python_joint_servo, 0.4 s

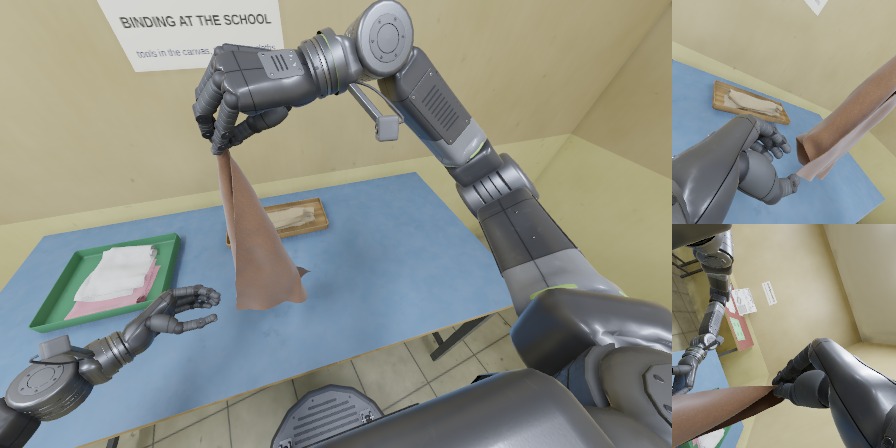R joints 80 30 -45 106 117 -58 -53, 377 43 532, 28 67 -68, -50 71 50, 0, tips 14 43 125, 22 52 126, 4 49 126, -13 47 122, -28 49 109. L joints -15 69 -15 122 137 -18 -8, 334 170 210, -6 -95 -31, -100 6 0, 30, tips 15 -24 124, 21 -69 125, 4 -69 125, -12 -70 122, -28 -72 109. Torso joints 380. Base. Camera 69 -20 673, 66 -19 -72, -27 -96 0
right.servo_j([1.400, 0.526, -0.794, 1.847, 2.038, -1.010, -0.920])
right.gripper.move(0.000)
right.move_thumb(0.014, 0.043, 0.125)
right.move_index(0.022, 0.052, 0.126)
right.move_middle(0.004, 0.049, 0.126)
right.move_ring(-0.013, 0.047, 0.122)
right.move_little(-0.028, 0.049, 0.109)
left.servo_j([-0.261, 1.196, -0.268, 2.137, 2.399, -0.313, -0.144])
left.gripper.move(0.030)
left.move_thumb(0.015, -0.024, 0.124)
left.move_index(0.021, -0.069, 0.125)
left.move_middle(0.004, -0.069, 0.125)
left.move_ring(-0.012, -0.070, 0.122)
left.move_little(-0.028, -0.072, 0.109)
torso.move(0.380)
base.move(0.000, 0.000, 0.000)

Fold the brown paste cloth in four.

right.gripper.move(0.001)
right.move_thumb(0.016, 0.062, 0.119)
right.move_index(0.020, 0.040, 0.122)
right.move_middle(0.004, 0.045, 0.123)
right.move_little(-0.028, 0.050, 0.109)
left.servo_j([-0.225, 1.190, -0.314, 2.139, 2.378, -0.295, -0.129])
